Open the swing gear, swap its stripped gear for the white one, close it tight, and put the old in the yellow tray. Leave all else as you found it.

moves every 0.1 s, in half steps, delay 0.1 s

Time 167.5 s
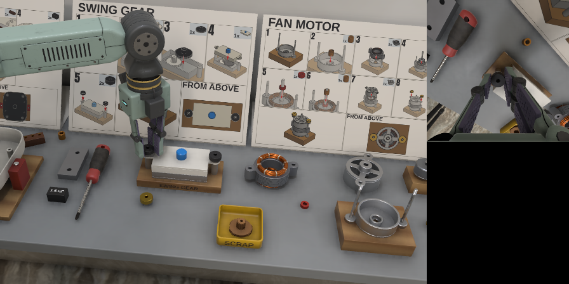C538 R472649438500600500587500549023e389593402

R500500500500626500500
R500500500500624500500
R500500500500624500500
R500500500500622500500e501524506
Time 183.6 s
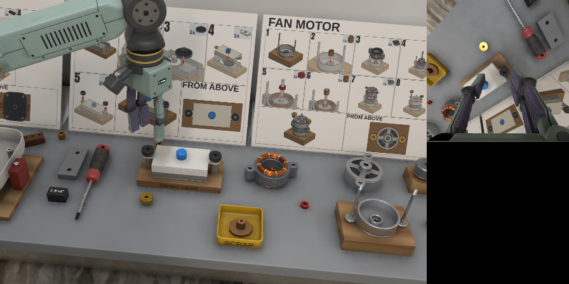C538 R474632433500600500425500566051e392596403

R524464445500464500500
R519472452500462500500
R512478465500462500500
R509488479497472499500
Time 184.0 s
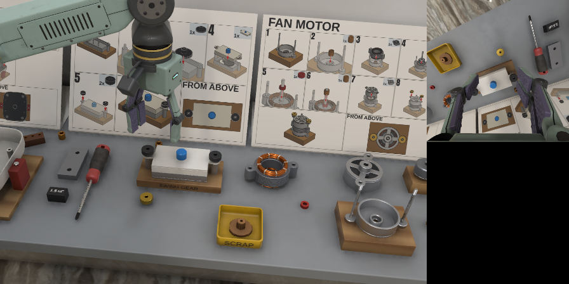C538 R478625422500600501410500543070e394590402

R504496491497486499500
hold
R500500500500500500500
hold
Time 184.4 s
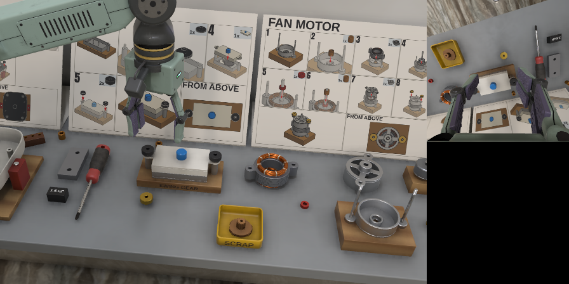C538 R479624420500600500406500534070e394588401

hold
hold
hold
hold
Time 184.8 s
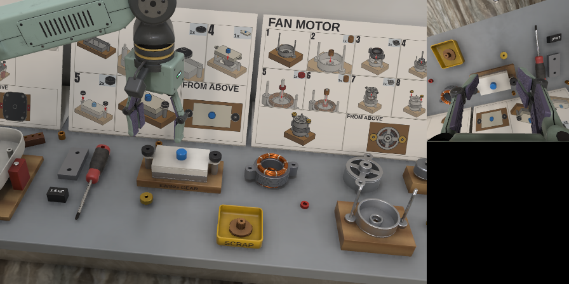C538 R479624420500600500406500534070e394588401

hold
hold
hold
hold
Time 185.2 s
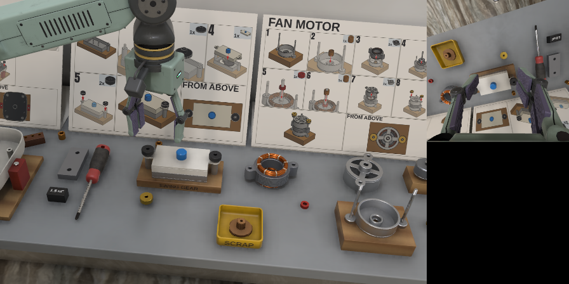C538 R479624420500600500406500534070e394588401

done
